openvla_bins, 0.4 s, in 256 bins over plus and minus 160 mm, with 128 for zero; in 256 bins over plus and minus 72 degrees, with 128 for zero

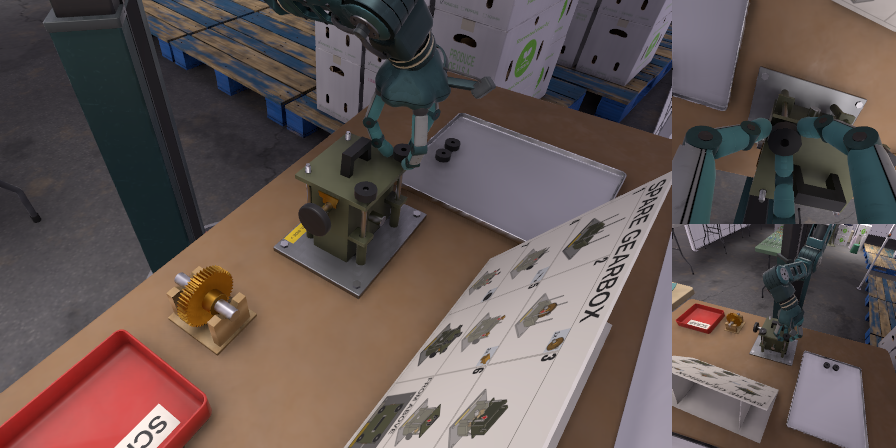R 101 -109 688, -1 71 71, -75 47 -47, 29, tips 0 -22 152, 20 12 152, -19 11 151. Base. Camera 571, 1 -71 -70

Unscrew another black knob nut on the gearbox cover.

128 128 128 128 128 128 79 128 122 128 135 132 129 122 132 129 128 128 128
